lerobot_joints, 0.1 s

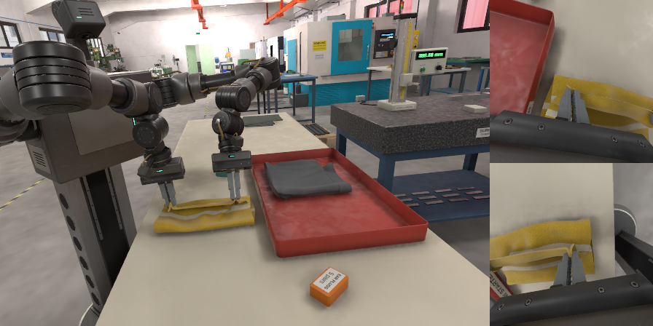R joints 106 0 -102 123 -68 3 81, 356 6 73, 1 9 -100, -74 -67 -7, 4. L joints 100 37 -106 127 -52 -21 -52, 497 121 77, 36 -39 -85, -74 -68 0, 4. Torso joints 645. Base. Camera 981 -428 444, -59 73 -35, 79 60 -7
{"right_j1.pos": 105.8, "right_j2.pos": -0.4, "right_j3.pos": -101.7, "right_j4.pos": 123.3, "right_j5.pos": -67.8, "right_j6.pos": 3.4, "right_j7.pos": 81.3, "right_grip.pos": 4, "left_j1.pos": 99.5, "left_j2.pos": 36.5, "left_j3.pos": -105.9, "left_j4.pos": 127.2, "left_j5.pos": -52.2, "left_j6.pos": -20.9, "left_j7.pos": -52.5, "left_grip.pos": 4, "t1.pos": 644.6, "forward.pos": 0.0, "left.pos": 0.0, "turn_left.pos": 0.0}

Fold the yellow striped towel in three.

{"right_j1.pos": 105.0, "right_j2.pos": -5.7, "right_j3.pos": -103.6, "right_j4.pos": 122.7, "right_j5.pos": -69.5, "right_j6.pos": 0.6, "right_j7.pos": 85.0, "right_grip.pos": 5, "left_j1.pos": 95.0, "left_j2.pos": 41.6, "left_j3.pos": -106.2, "left_j4.pos": 130.9, "left_j5.pos": -48.0, "left_j6.pos": -27.3, "left_j7.pos": -58.0, "left_grip.pos": 4, "t1.pos": 644.8, "forward.pos": 0.0, "left.pos": 0.0, "turn_left.pos": 0.0}
